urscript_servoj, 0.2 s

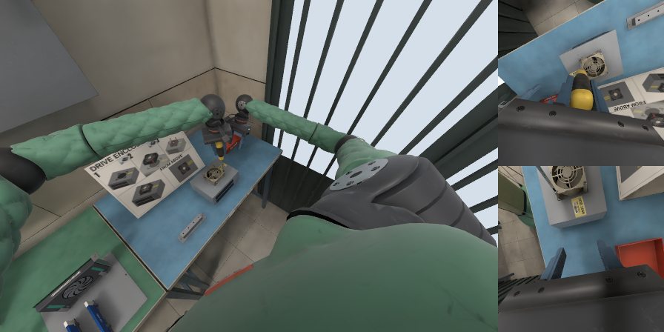R joints 26 55 -28 104 85 -94 -77, 683 -402 163, -12 41 -91, 96 28 0, 60. L joints 82 3 -92 99 80 -88 -104, 602 -271 256, 1 0 -100, 34 94 1, 29. Torso joints 878. Base. Head -38 50. Camera 124 -55 772, 50 -39 -77, -62 -79 0
servoj([0.4606, 0.9683, -0.4854, 1.8072, 1.4818, -1.6364, -1.3356]) # right
rq_move(117) # right
servoj([1.4277, 0.0543, -1.6124, 1.7274, 1.4041, -1.5445, -1.8143]) # left
rq_move(188) # left
set_torso([0.878])
set_base([0.000, 0.000, 0.0000])
set_head([-0.6641, 0.8716])

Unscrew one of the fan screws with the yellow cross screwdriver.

servoj([1.4041, 0.0549, -1.5931, 1.7260, 1.3896, -1.5612, -1.4879]) # left
rq_move(255) # left
set_base([0.000, 0.000, 0.0005])
